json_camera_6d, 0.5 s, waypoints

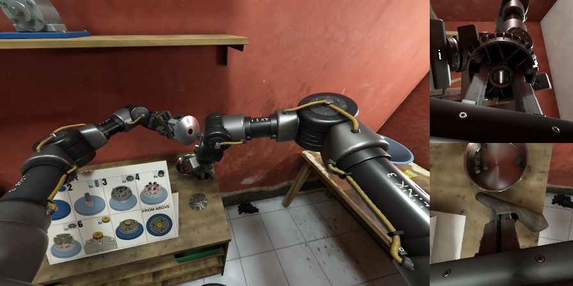R -67 103 622, -26 41 88, 86 -32 40, 3. L -109 -47 506, 77 22 -60, -28 -72 -63, 33. Base. Camera 622, 0 -78 -63
{"right": {"position": [-0.067, 0.103, 0.622], "rotation": [-0.448, -0.854, 0.266, 0.856, -0.325, 0.402], "gripper": 0.003}, "left": {"position": [-0.109, -0.047, 0.506], "rotation": [0.570, -0.657, 0.493, -0.283, -0.721, -0.632], "gripper": 0.033}, "base": [0.000, 0.000, 0.000]}

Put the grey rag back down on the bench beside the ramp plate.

{"right": {"position": [-0.074, 0.159, 0.671], "rotation": [-0.448, -0.854, 0.266, 0.857, -0.325, 0.401], "gripper": 0.006}, "left": {"position": [-0.176, -0.042, 0.506], "rotation": [0.392, -0.876, 0.280, -0.189, -0.374, -0.908], "gripper": 0.001}, "base": [0.000, 0.000, 0.000]}
